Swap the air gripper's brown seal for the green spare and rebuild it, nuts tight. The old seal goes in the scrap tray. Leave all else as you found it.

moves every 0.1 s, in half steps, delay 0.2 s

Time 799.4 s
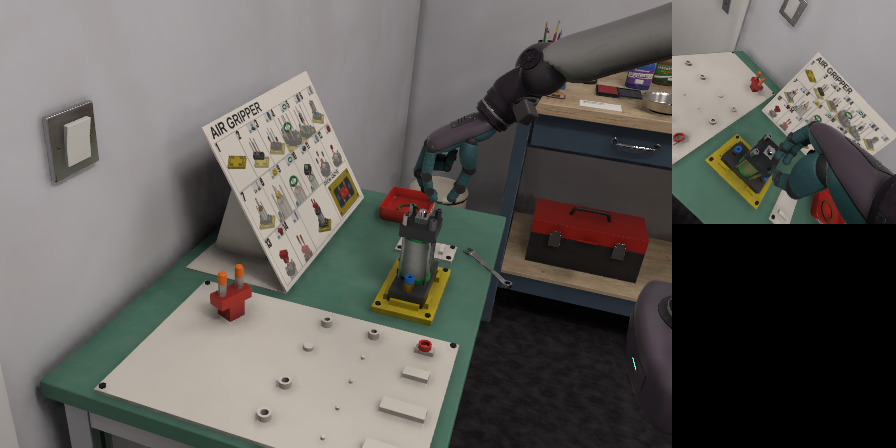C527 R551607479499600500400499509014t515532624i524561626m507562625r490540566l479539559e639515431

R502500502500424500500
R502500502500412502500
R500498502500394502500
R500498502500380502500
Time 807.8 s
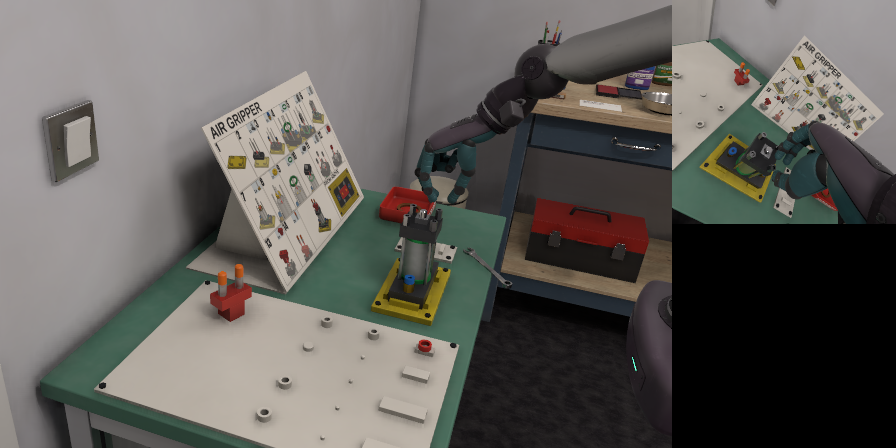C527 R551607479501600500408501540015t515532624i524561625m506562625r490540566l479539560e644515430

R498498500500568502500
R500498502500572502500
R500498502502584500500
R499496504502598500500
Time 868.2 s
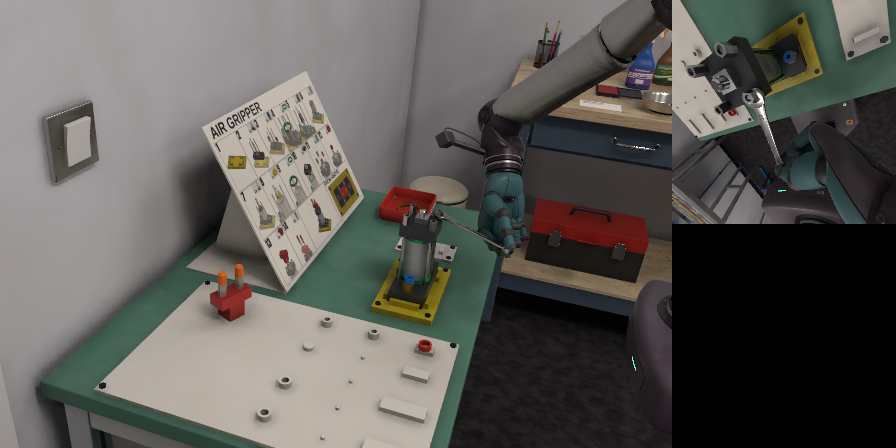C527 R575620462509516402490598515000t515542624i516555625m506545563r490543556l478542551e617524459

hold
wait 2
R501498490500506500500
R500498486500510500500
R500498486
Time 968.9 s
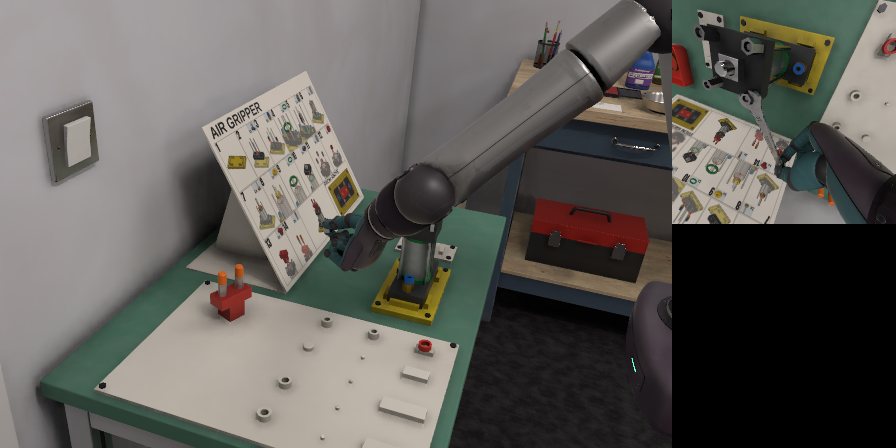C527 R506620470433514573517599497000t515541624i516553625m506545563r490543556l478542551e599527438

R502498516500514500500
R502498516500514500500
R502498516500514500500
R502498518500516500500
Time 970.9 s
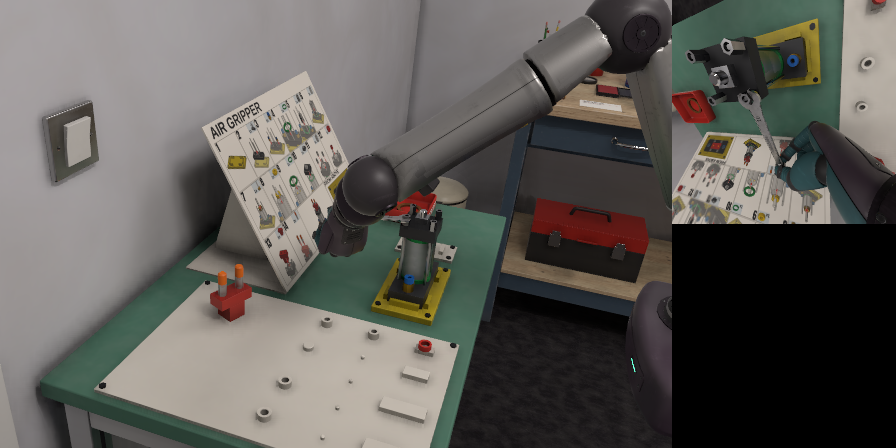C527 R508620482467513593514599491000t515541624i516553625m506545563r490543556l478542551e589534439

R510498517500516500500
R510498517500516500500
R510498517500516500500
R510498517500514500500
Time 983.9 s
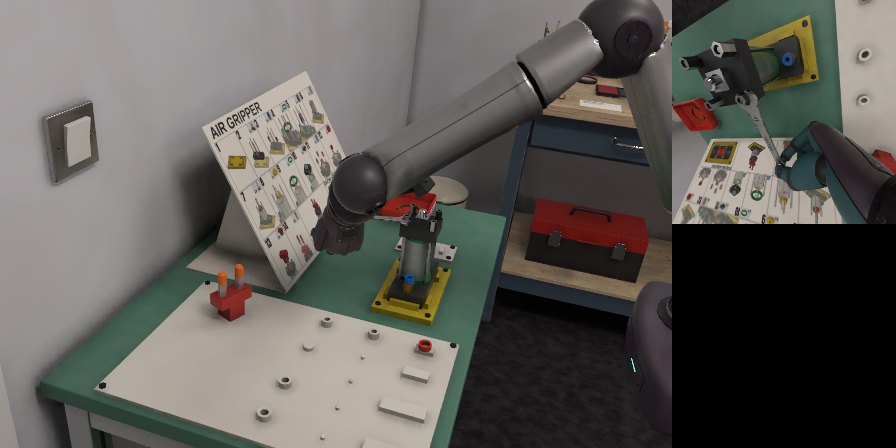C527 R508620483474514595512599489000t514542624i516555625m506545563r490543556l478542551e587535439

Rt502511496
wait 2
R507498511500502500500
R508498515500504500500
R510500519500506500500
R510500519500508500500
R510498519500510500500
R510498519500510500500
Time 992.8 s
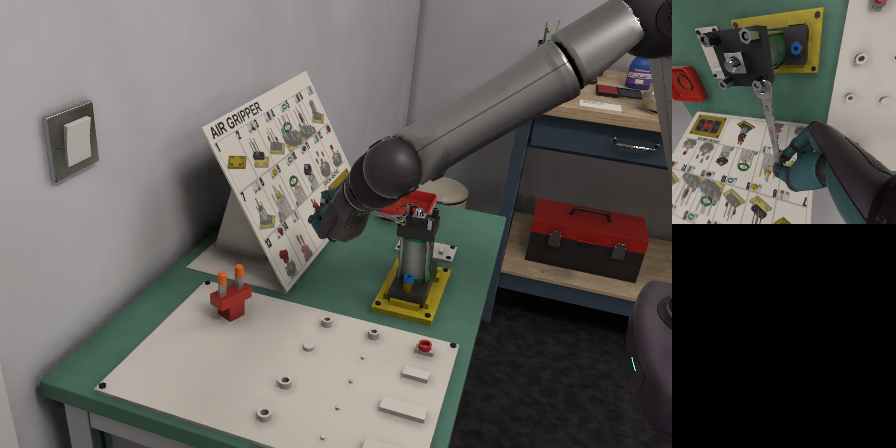C527 R504612476445510583507600492000t518542624i516554625m506545563r490543556l478542551e598527438

R508500440500448500500
R509504447500454500500
R510510453500462500500
R506522467498474500500t494510497
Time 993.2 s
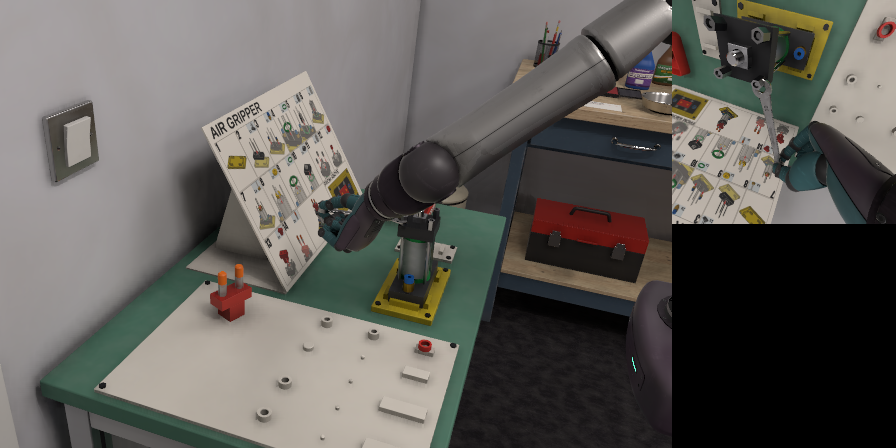C527 R504612467425510565508600494000t519542624i518554625m506545563r490543556l478542551e605523438

R503532478
R500528488
hold
hold
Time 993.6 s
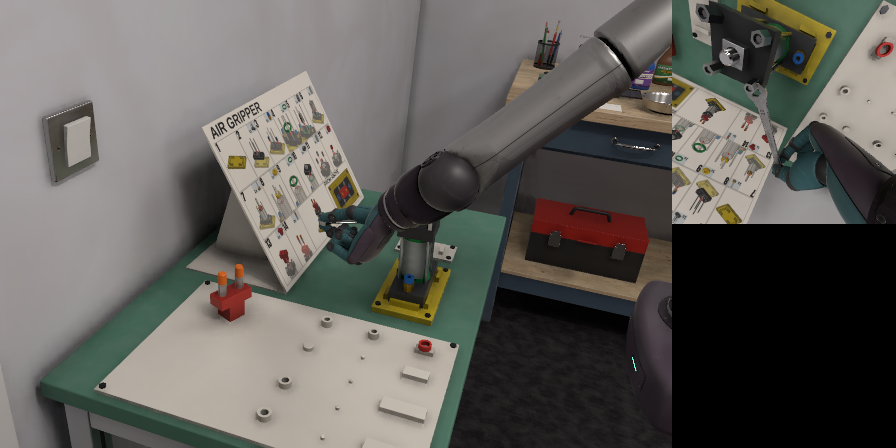C527 R504616464418510557509599495000t518541625i518553625m506545563r490543556l478542551e606523437

hold
hold
hold
Rt495512495i501488495
hold
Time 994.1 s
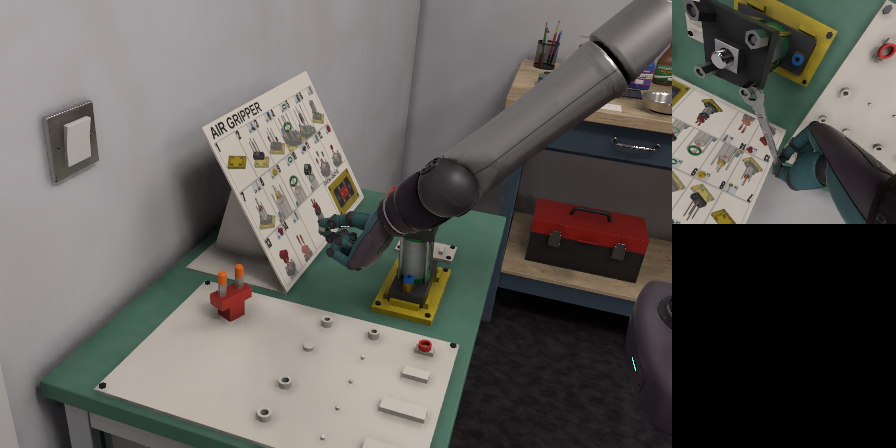C527 R504617464418510557509599495000t518541624i518553625m506545563r490543556l478542551e605523437

hold
R505500495
R508500497500500500500
R512500498
R512500500500502500500
R510500503500504500500
R505502507500506498500
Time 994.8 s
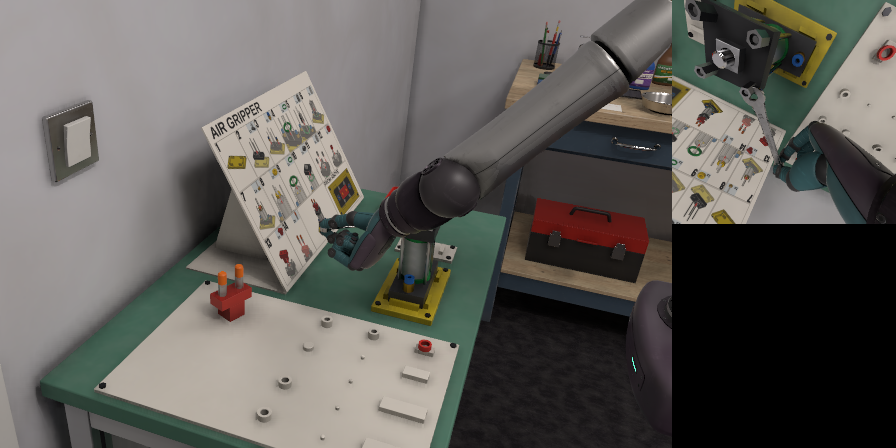C527 R506617464418510557509599495000t517541624i518553625m506545563r490543556l478542551e606523437

R505502507500508498500
R505502509500510498500
R505502509500510498500
R505502511500510498500
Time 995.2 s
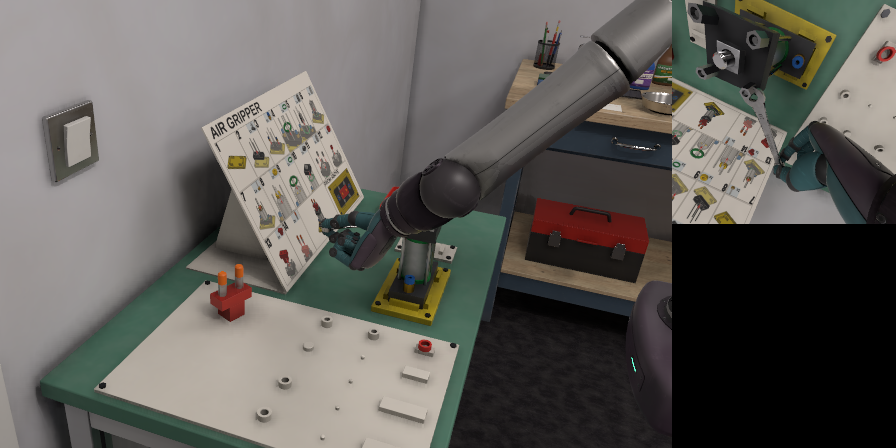C527 R506618464420510559509599495000t516541624i518553625m506545563r490543556l478542551e606523437

R504500513500510498500
R504500513500510498500
R505500509500508498500
hold
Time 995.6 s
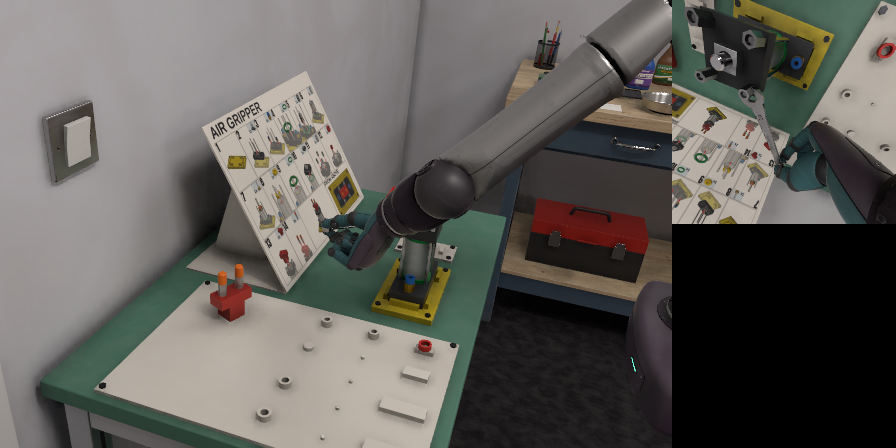C527 R506618466423511563510599494000t516541624i518554625m506545563r490543556l478542551e604524437

hold
hold
hold
hold
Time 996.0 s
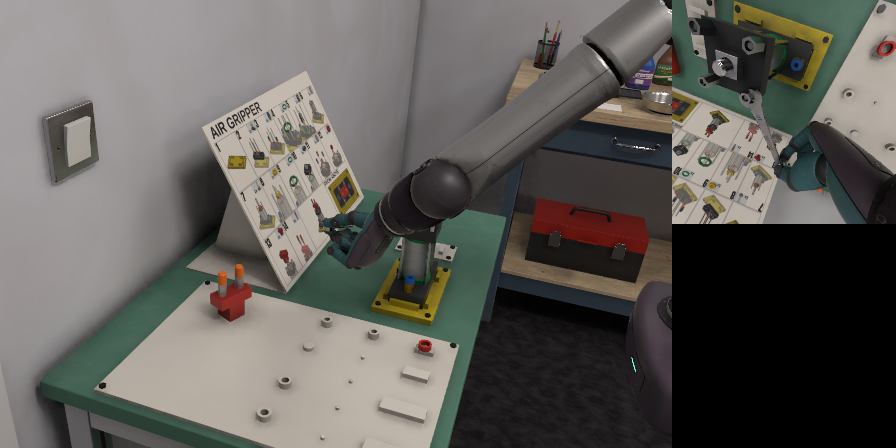C527 R506618467425512565510599494000t516541624i518554625m506545563r490543556l478542551e604524437

hold
R503498504498502500500
R501500508496506498500
R501502510495510495500t498511496
R500506512497510494500
R500508512499510492500
R500508512501510492500
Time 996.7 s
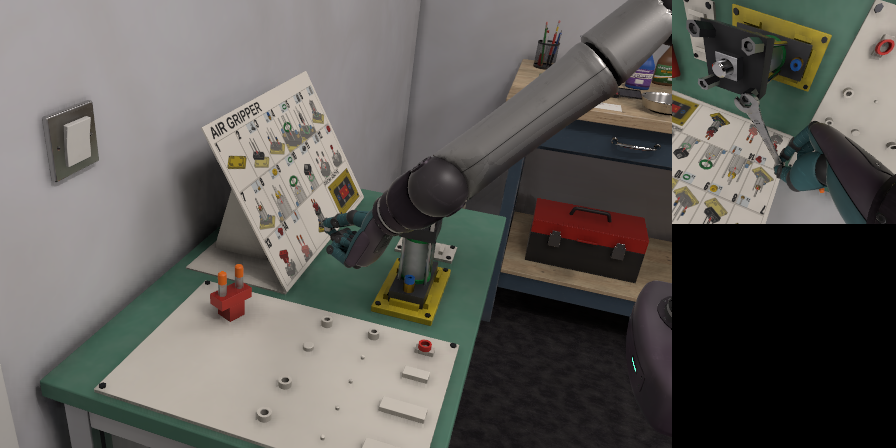C527 R506619468427514567512599492000t515542624i518553625m506545563r490543556l478542551e603525438

R500504512501512494500t500511496
R500502512501514496500
R500500514500514498500
R500498514500514500500
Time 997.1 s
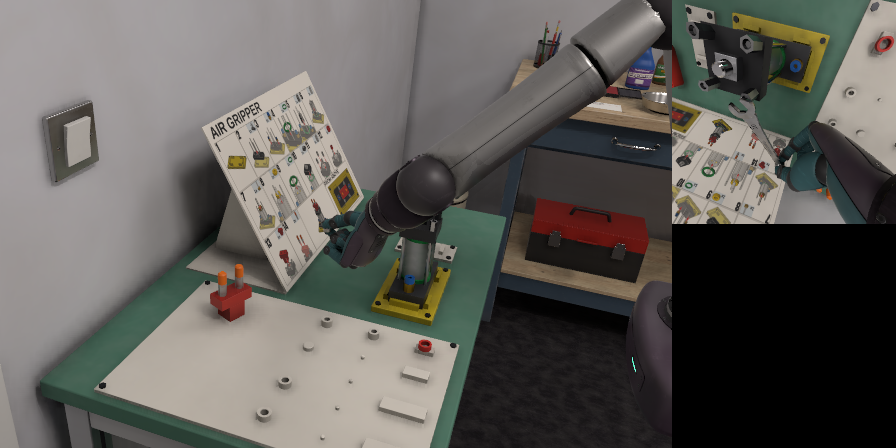C527 R506620470432517572515598491000t515542624i518553625m506545563r490543556l478542551e600526439

R500498514500514500500
R502498514500516500500
R502500514500516500500t501511496i500488495
R502498516500516500500
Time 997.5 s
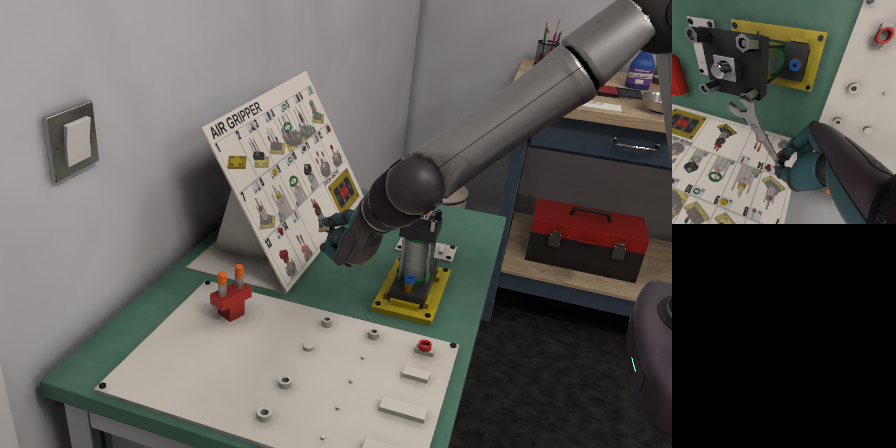C527 R506620472438517577515598490000t515542624i518553625m506545563r490543556l478542551e598527439

R502498516500514500500
R502498516500514500500
R502498514500514500500
R502500514500514500500
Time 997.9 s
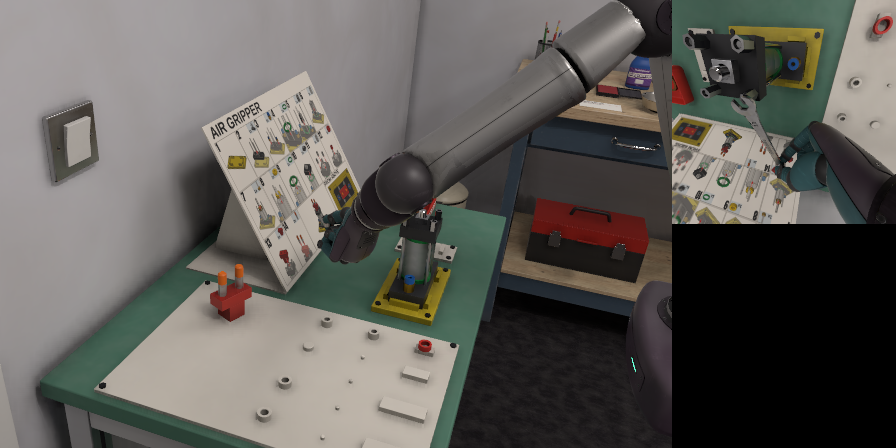C527 R506620475445517582514598489000t514541624i516553625m506545563r490543556l478542551e596529439

R502500514500514500500
R502498516500514500500
R504498517500516500500
R504498515500516500500
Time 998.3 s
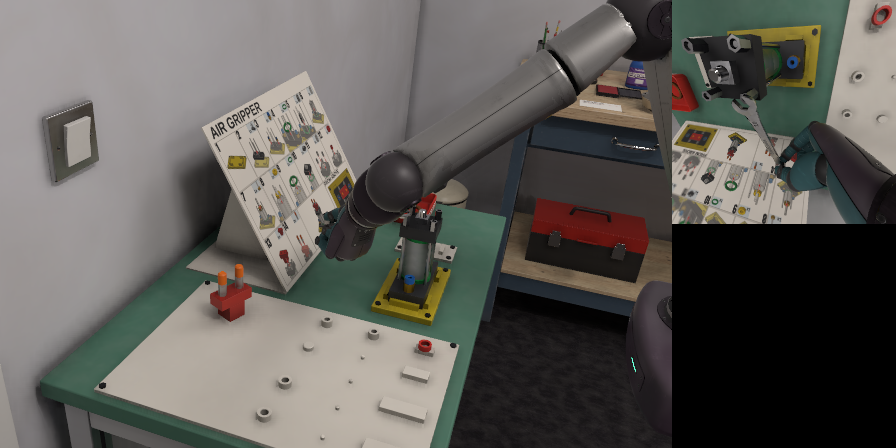C527 R507620477451517586513598488000t514541624i516553625m506545563r490543556l478542551e594530440

R504498515500516500500
R504498515500514500500
R504498515500514502500
R504500515500514502500
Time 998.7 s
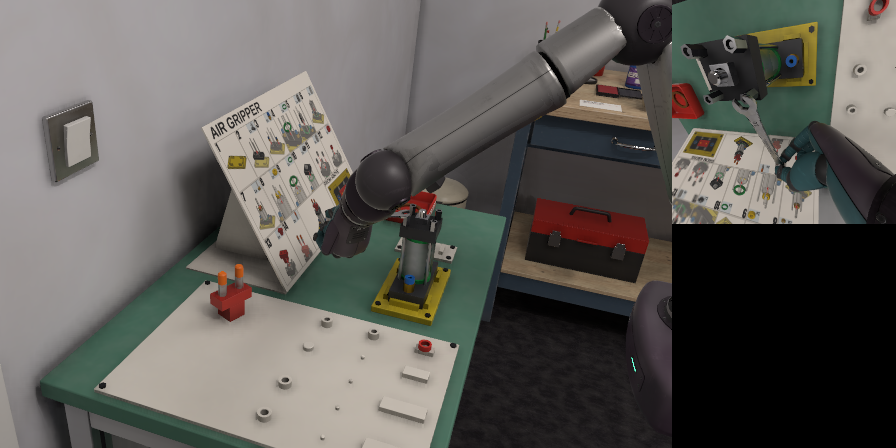C527 R507620480459517590512598487000t514541624i516553625m506545563r490543556l478542551e592531440

R504498515500514500500t503511496
R504498515500514500500
R506498515500514500500
R506500515500514500500
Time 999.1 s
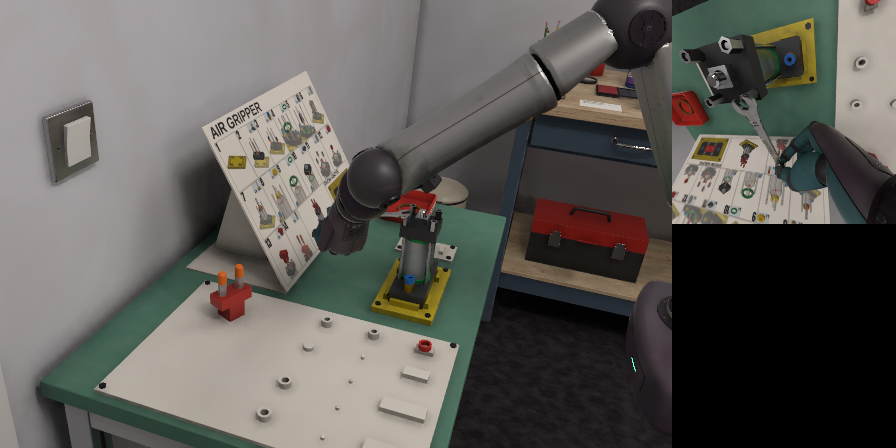C527 R508620482466517592511598486000t515541624i516553625m506545563r490543556l478542551e590533440

R506500515500516500500
R506498515500516500500
R506498515500514500500
R508498515500514500500
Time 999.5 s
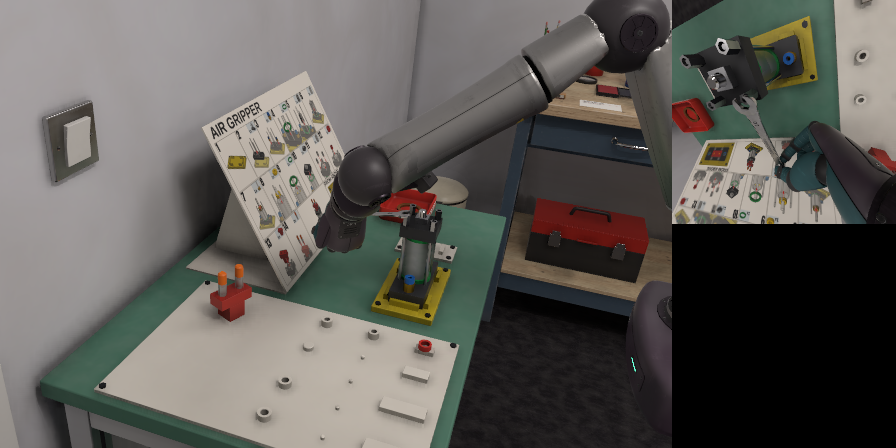C527 R508620484474517595510598485000t515541624i516553625m506545563r490543556l478542551e588534441

R508498515500514500500
R508498515502514500500
R508498515500514500500
R508498515500516502500
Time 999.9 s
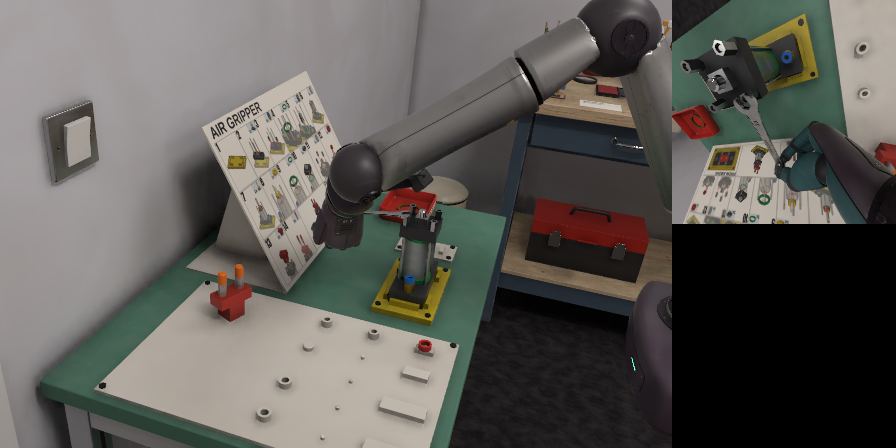C527 R510620486481517597509598484000t515541624i516553625m506545563r490543556l478542551e587535441

R508500513500516502500
R508500513500514500500
R508498513500514500500
R508498515500514500500
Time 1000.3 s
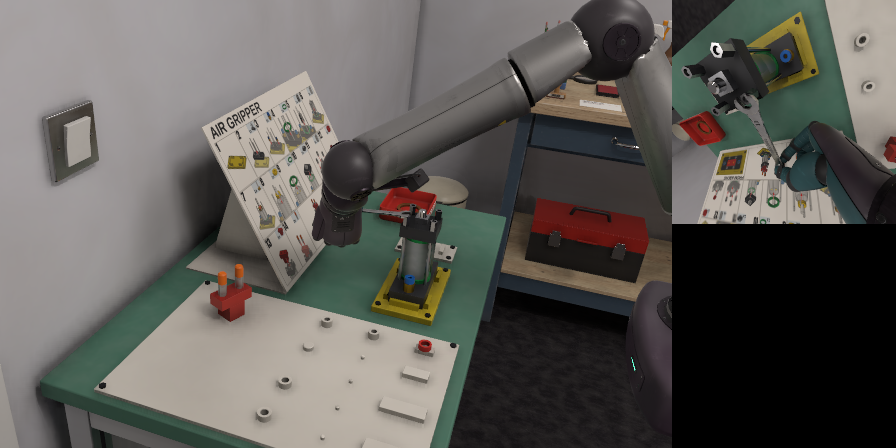C527 R511620489489517598507598484000t515541624i516553625m506545563r490543556l478542551e585537442

R510498515500514500500
R510500513500516500500
R510500513500516500500
R510498513500516500500
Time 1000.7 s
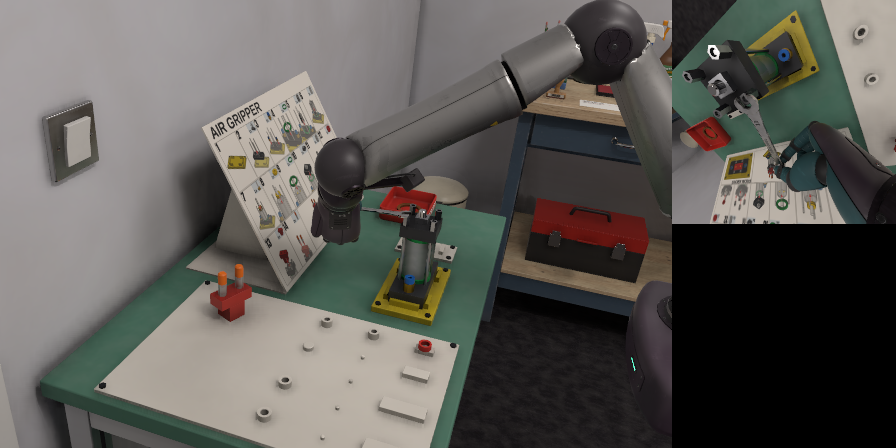C527 R512620491497517598506598483000t515541624i516553625m506545563r490543556l478542551e583538442

R510498513500514500500
R510498513500514500500
R510498513500514502500
R511500511500514502500
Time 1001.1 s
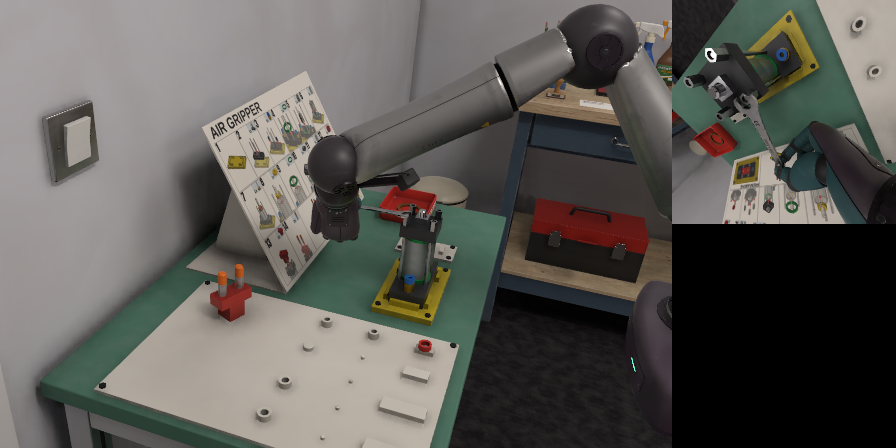C527 R514620493505517598505598483000t515541624i516553625m506545563r490543556l478542551e582540443

R511500511500514500500
R511498511500514500500
R511498509500512500500
R509498509500510500500
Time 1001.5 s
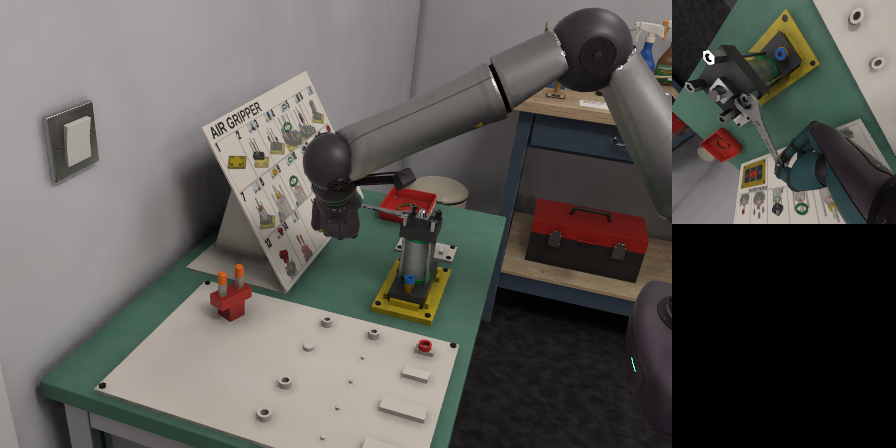C527 R515620494513517598503598482000t515541624i516553625m506545563r490543556l478542551e581541444

hold
R505498505500504500500
R504500502
hold
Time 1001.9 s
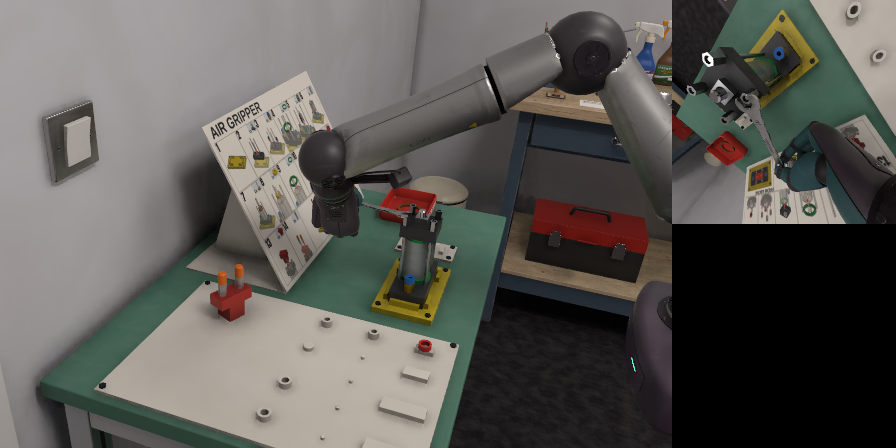C527 R516620495518517597502598482000t515541624i516553625m506545563r490543556l478542551e580542444

hold
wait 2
R499498496500494500500
R493498489502488502500
R487494488502484502500
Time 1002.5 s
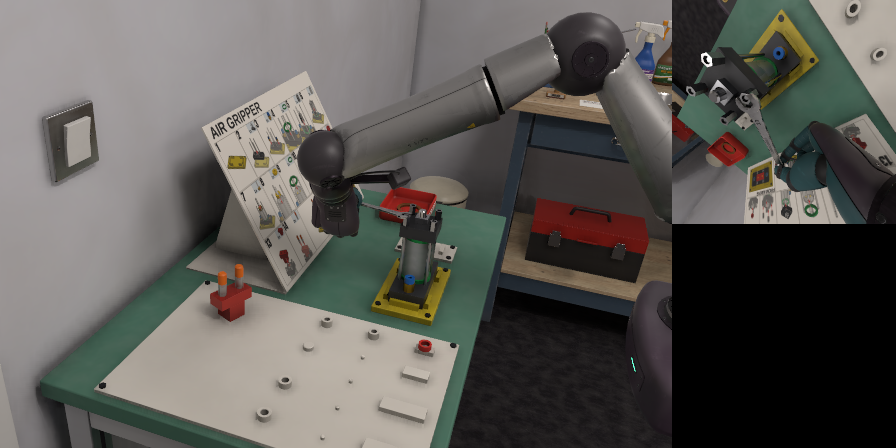C527 R517620496519517597502598482000t515541624i516553625m506545563r490543556l478542551e580542444

R485488492503484504500
R482476498503488506500
R480466501505492511500
R480460499506494513500
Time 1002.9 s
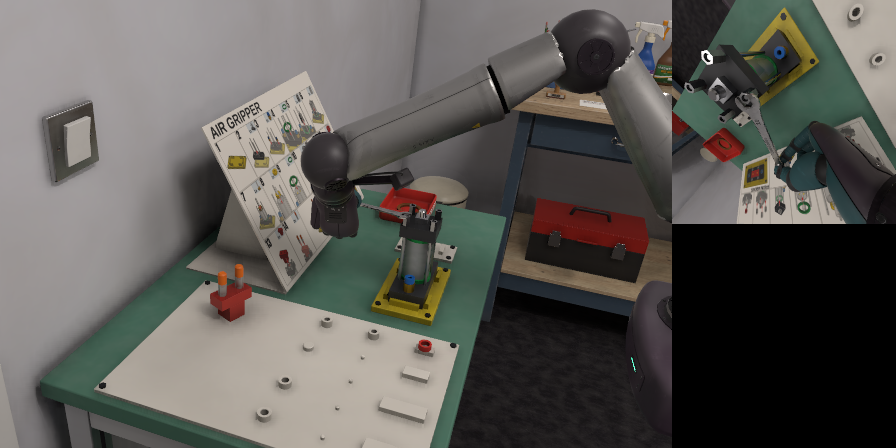C527 R515619494511516598503599484000t516541624i516553625m506545563r490543556l478542551e581540443

R481460493507490511500
R480470481505478509500
R480480469501466504500
R477488459500458502500e531470480
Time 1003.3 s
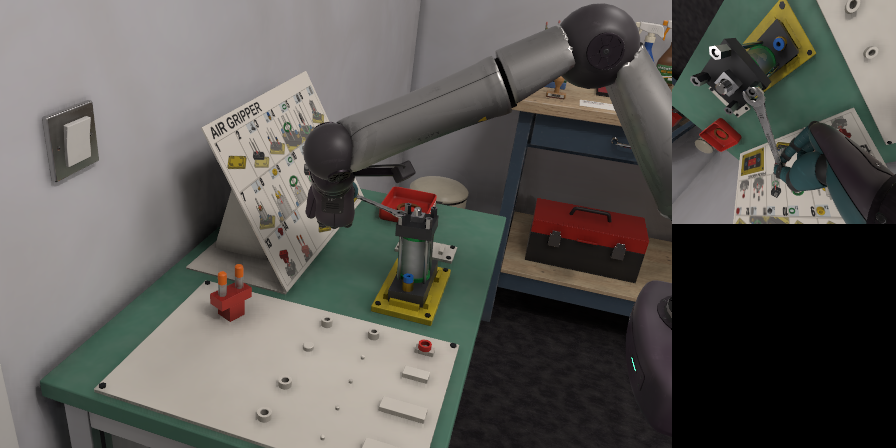C527 R511614494506513599498599487000t517541624i516553625m506545563r490543556l478542551e584538442

R478492453500452502500t499512496i502489496e535470480
R480494449500450500500
R483496447500448500500
R487496444500448500500
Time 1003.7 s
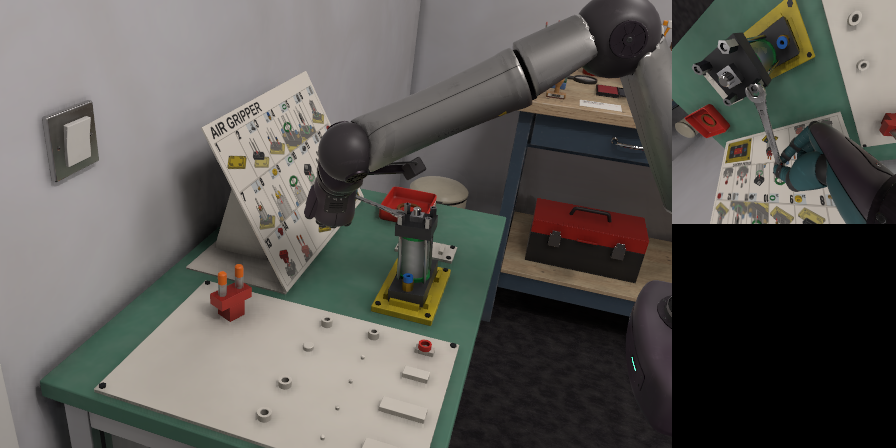C527 R507612488484512598499599487000t517542624i516554625m506545563r490543556l478542551e589533439

R489498442500448500500
R493498443500448500500
R497498443500448500500
R501498444498448500500
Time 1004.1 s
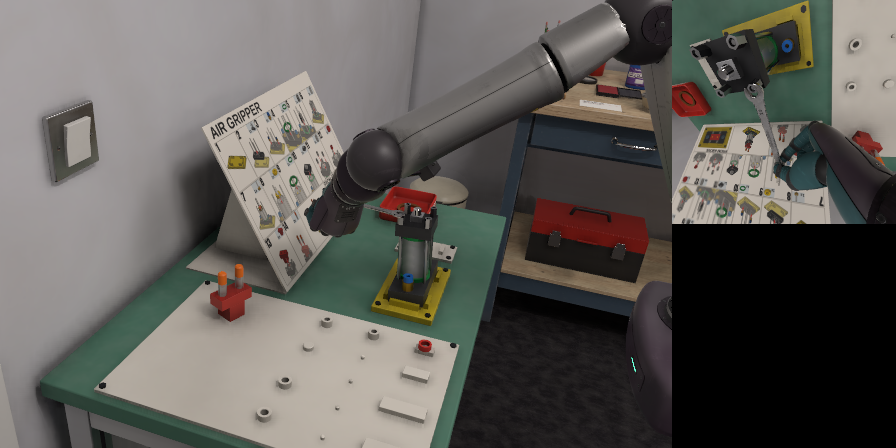C527 R504612480458512590503599488000t517542624i517554625m506545563r490543556l478542551e596529438

R503498444498448500500
R507498444500448500500
R509500445500448500500t498511496i502487495
R510502451500454500500
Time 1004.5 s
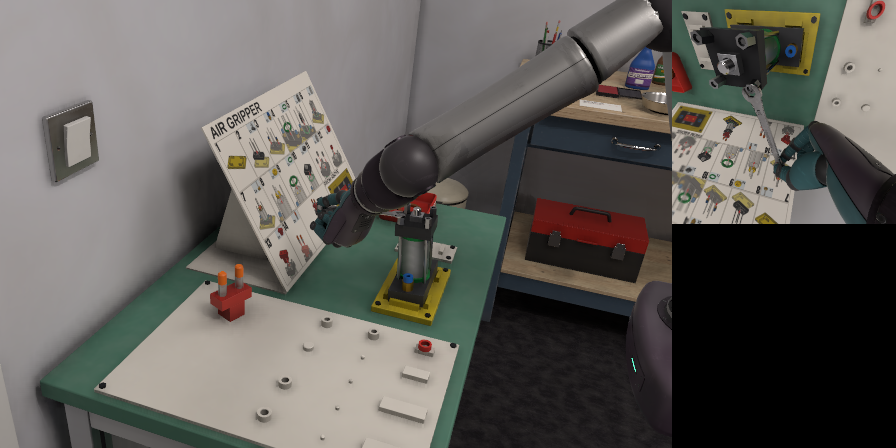C527 R503612471435513575506599489000t517542624i517554625m506545563r490543556l478542551e603524438

R511508459500462500500
R508520471500474500500
R504530482
R501526490
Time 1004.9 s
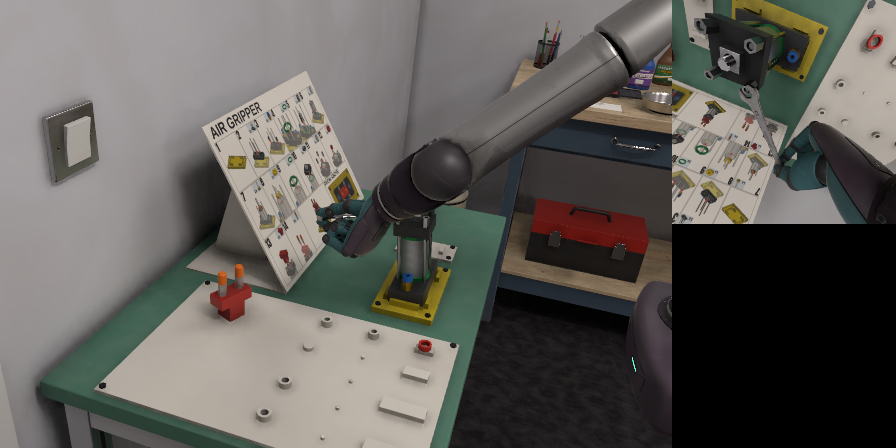C527 R504613463419513558509599491000t517542624i516554625m506545563r490543556l478542551e608522437

hold
hold
R500502498
hold
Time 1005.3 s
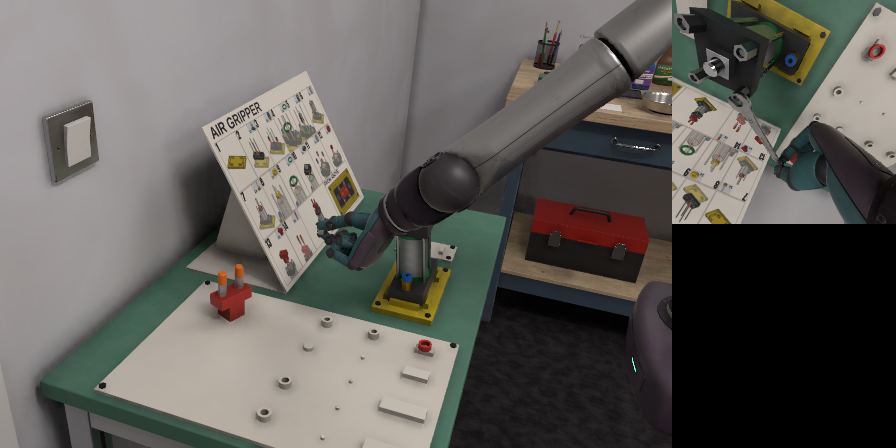C527 R504617461417513554510599491000t516541624i516553625m506545563r490543556l478542551e607523437

hold
hold
R504498497
R509498495
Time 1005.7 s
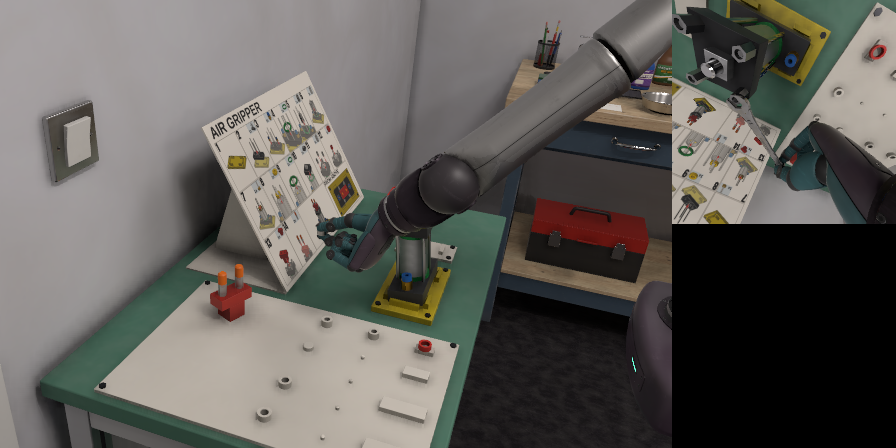C527 R504617461417513554510599491000t515541624i516553625m506545563r490543556l478542551e606523437

R513498496
R515498496
R515498496
R515498496
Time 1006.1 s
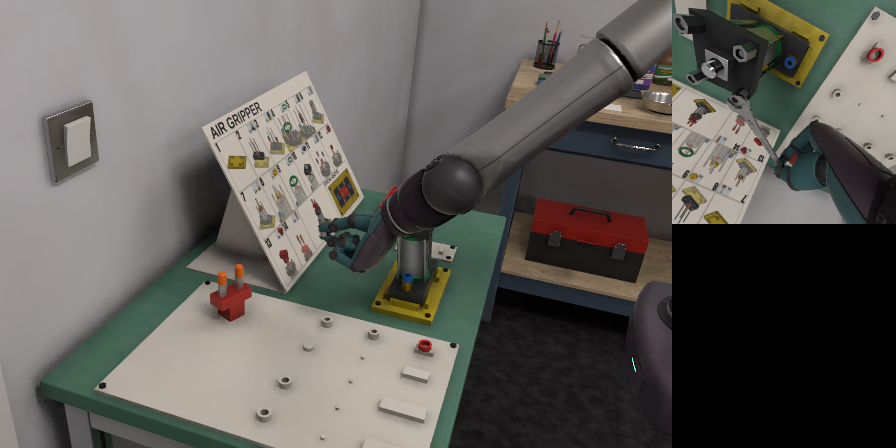C527 R506618461417513554510599491000t515541624i516553625m506545563r490543556l478542551e608522437

R510498499500502502500
R506498503500506502500
R501498506500510500500
R497498508500512500500
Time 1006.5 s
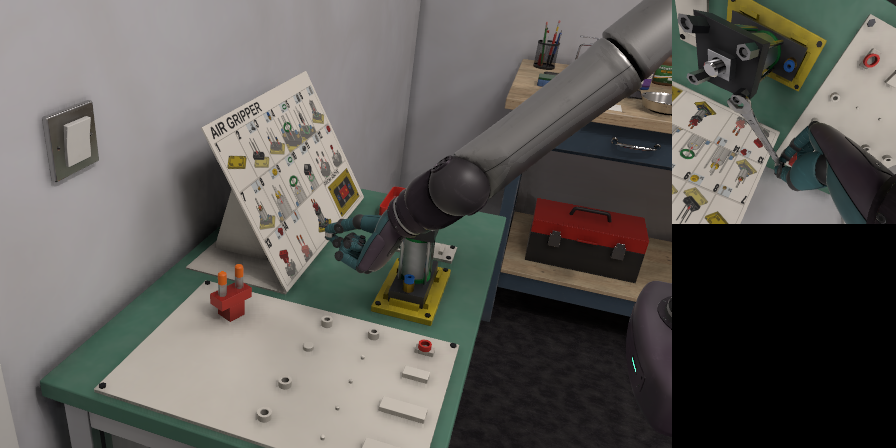C527 R507617461417512555509599491000t515541624i516553625m506545563r490543556l478542551e609522436

R497496510498512500500
R497492510498510500500
R501486508
R501484504500504500500
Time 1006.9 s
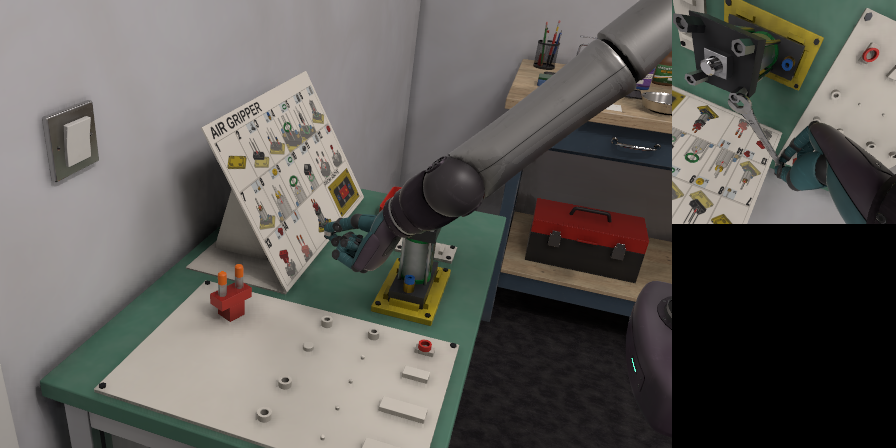C527 R507617462421513560509599490000t515541624i516554625m506545563r490543556l478542551e607522436

R502484502
hold
hold
hold
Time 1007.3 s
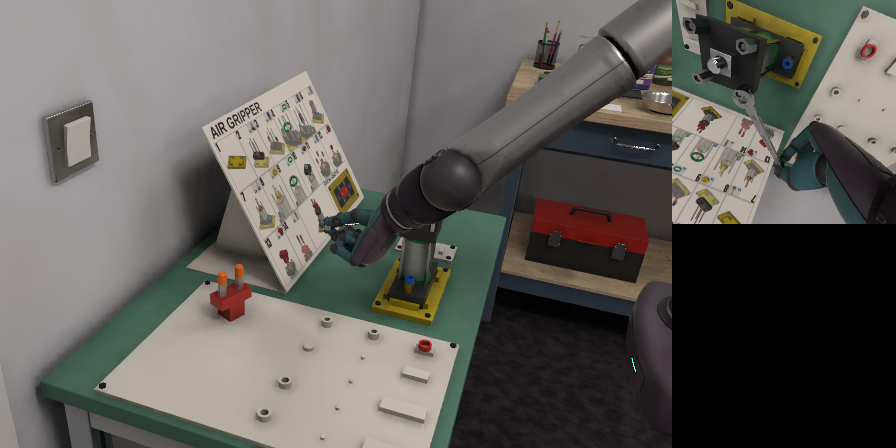C527 R507615463422513561509599490000t515541624i516554625m506545563r490543556l478542551e608522436

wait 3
R496498498
R491500495
R487502492502498500500
R487506492504498501500
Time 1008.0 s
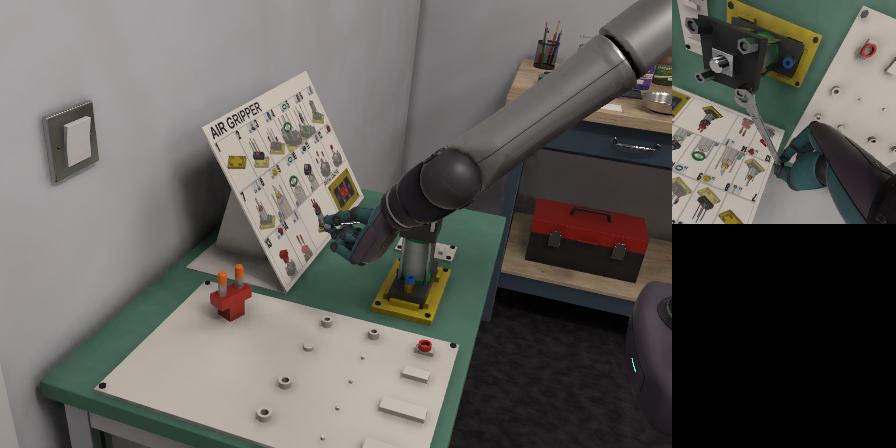C527 R506615463422513561508599490000t515541624i516554625m506545563r490543556l478542551e608522436

R491512495508496499500
R496516498510496499500
R500514500510496499500
hold
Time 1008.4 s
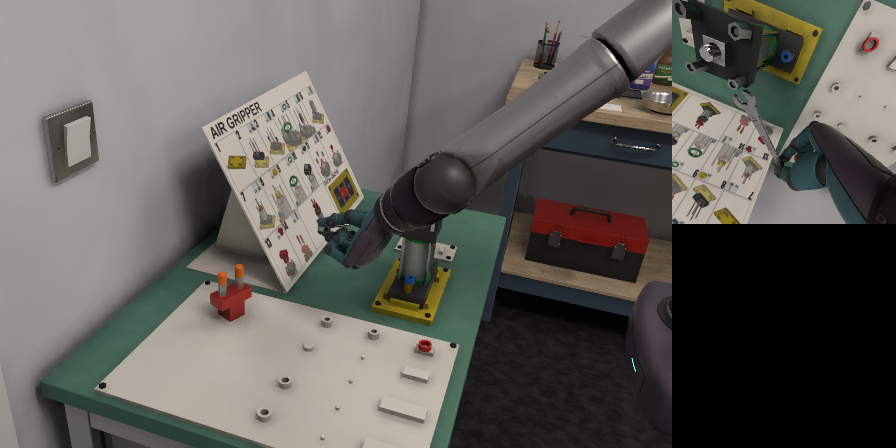C527 R504616461421511560509599493000t515541624i516554625m506545563r490543556l478542551e605524436

hold
hold
hold
hold
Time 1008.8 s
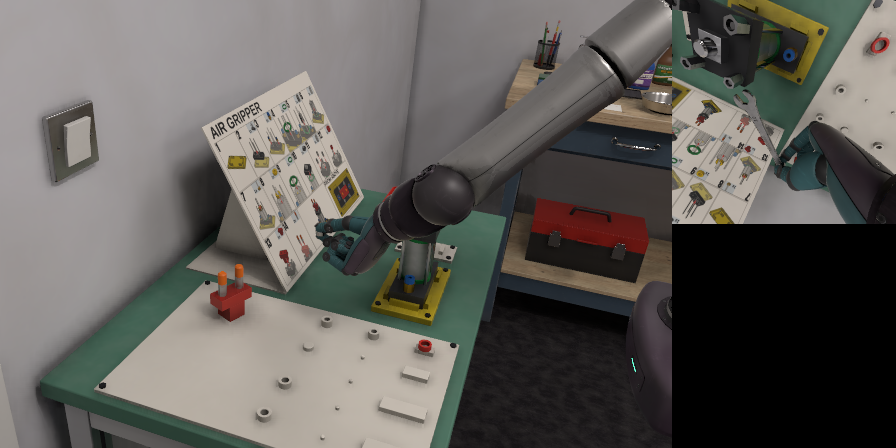C527 R504618461420509560509600497000t515541624i516554625m506545563r490543556l478542551e603524435

R502498500
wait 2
R506500501499498504500
R510500501499496506500
R516500504
R519500509
R521500511
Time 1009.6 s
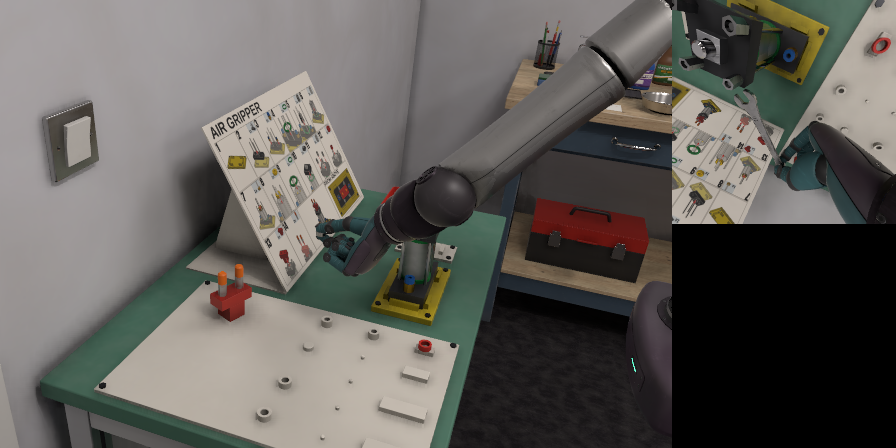C527 R504618461420508559507600497000t515541624i516554625m506545563r490543556l478542551e604524435

R521500513
R515498510
hold
hold
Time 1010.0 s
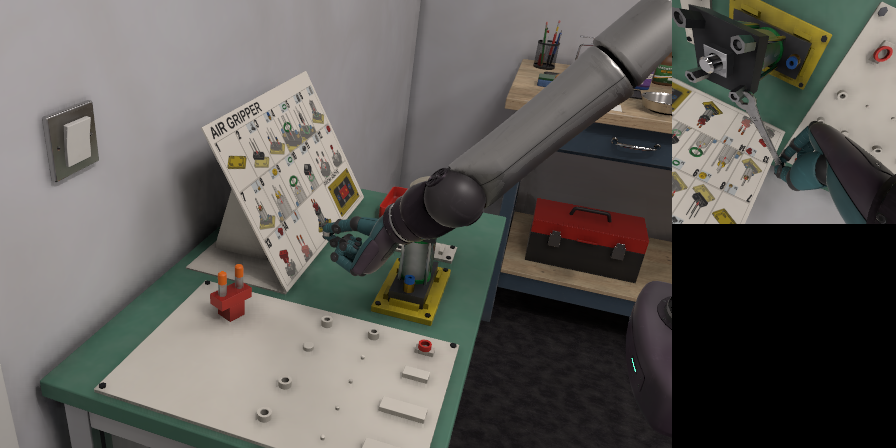C527 R507618462419507558507600497000t515541624i516554625m506545563r490543556l478542551e606523435

hold
R504498501
hold
Rt499512495
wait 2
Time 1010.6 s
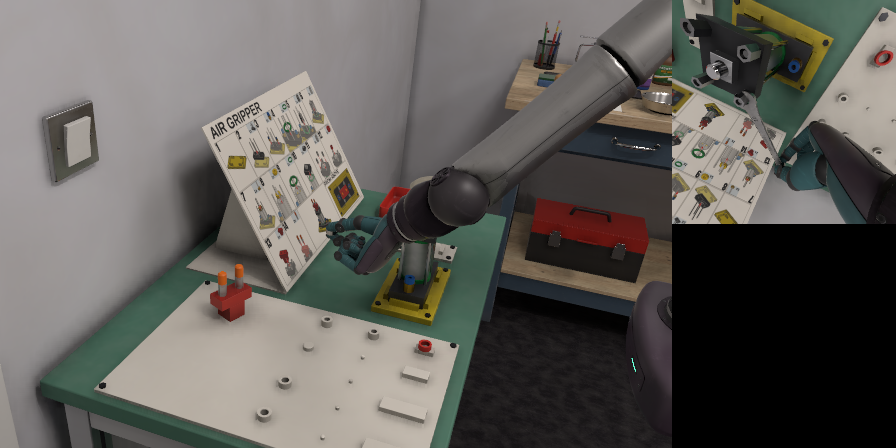C527 R508618463419507558507600497000t515541624i516554625m506545563r490543556l478542551e607523435

R502500502500498498500
R503504506499494494500
R503508508499492490500
R501508510501496490500
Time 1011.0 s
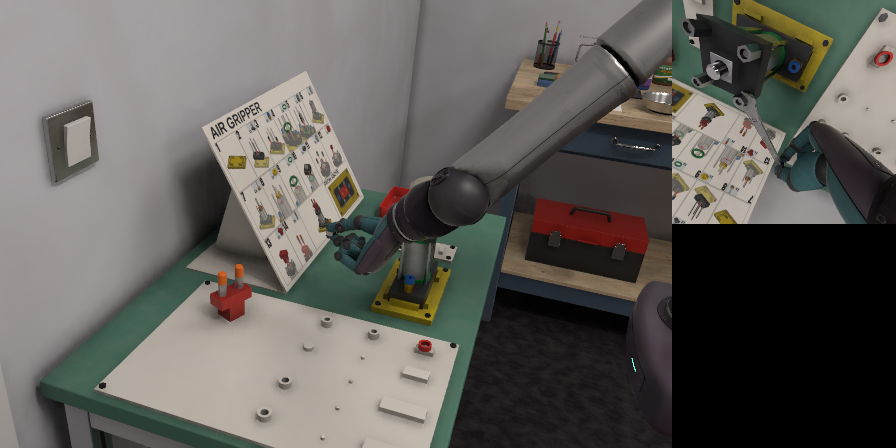C527 R508618463419508557508600497000t515541624i516554625m506545563r490543556l478542551e607523435

R501508510503500490500
R501508510503506490500
R498506512503510492500
R498502514501514496500
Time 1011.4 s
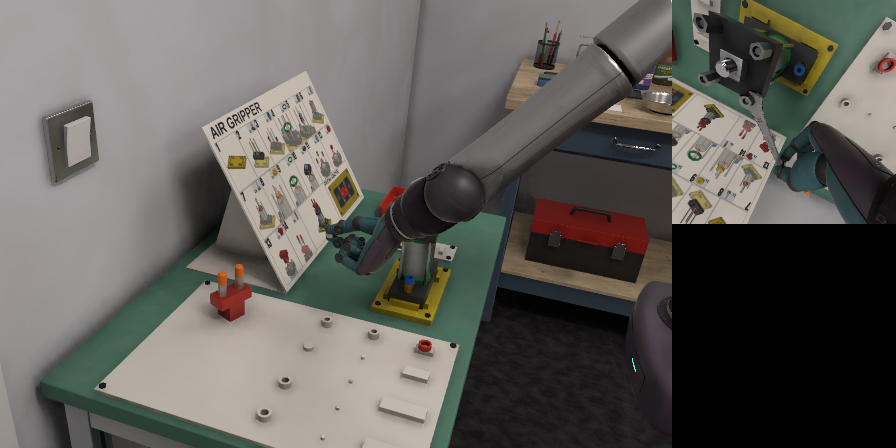C527 R508620464419512557513599498000t515541624i516554625m506545563r490543556l478542551e606523436

R498500514500514498500
R498500514500514500500
R498500516500516500500
R498498516500516500500
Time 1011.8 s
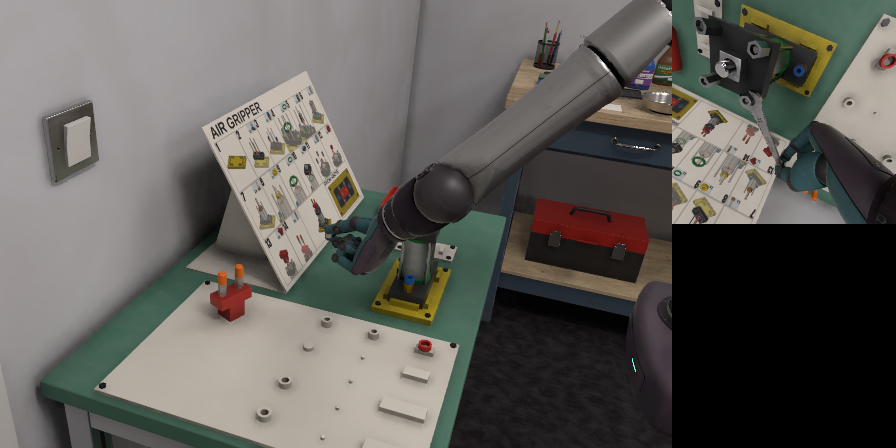C527 R507620466423514563515599497000t515541624i516554625m506545563r490543556l478542551e603524437

R498498518500516500500
R500498516500516500500
R500498516500516500500
R500498516500516500500
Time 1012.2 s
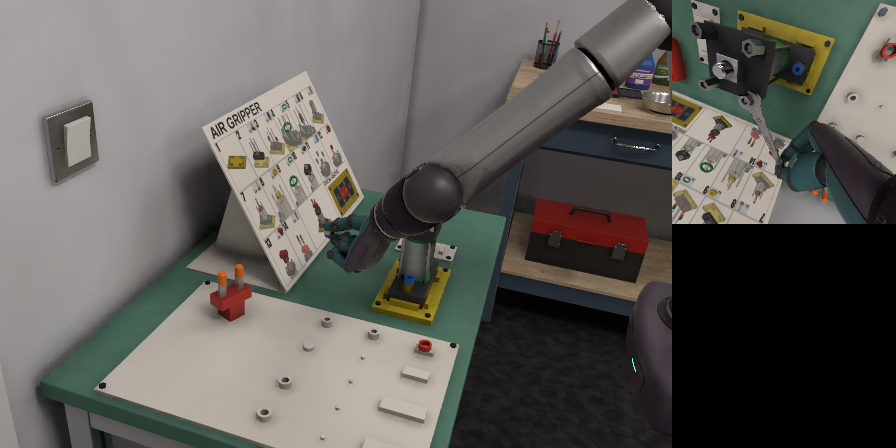C527 R507620469429514569515599496000t515542624i516554625m506545563r490543556l478542551e601526437

R500498516500514500500
R502498518500514500500
R502498518500514500500
R502498518500516500500
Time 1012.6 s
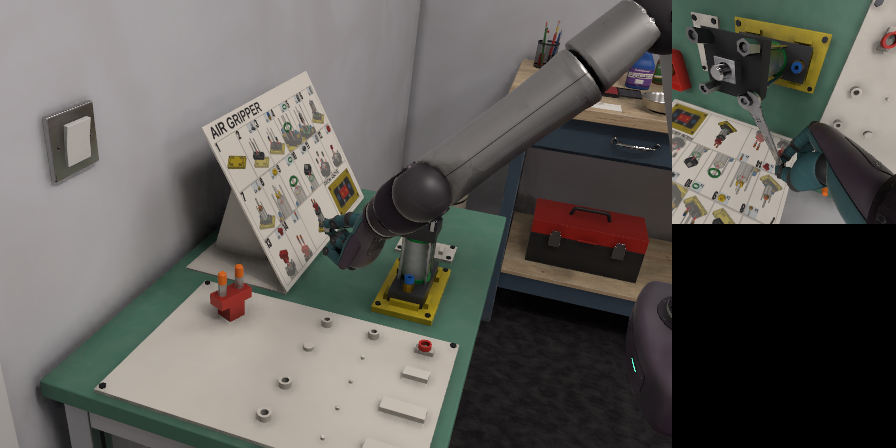C527 R506620471435514575515599494000t515542624i516554625m506545563r490543556l478542551e599527437

R502498516500516500500
R502498516500516500500
R502498516500516500500
R504498517500516500500
